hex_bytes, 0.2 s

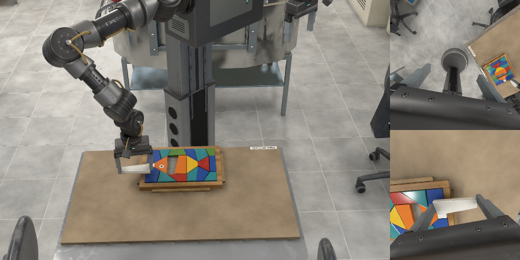R -231 1095 1215, 0 100 0, -99 0 -15, 97. L 336 735 1486, 0 100 0, -75 0 -66, 110. Base. Camera 1172, -1 61 79, 100 2 0

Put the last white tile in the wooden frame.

7AA62B7FF80080333B363800800800800800800000800800800
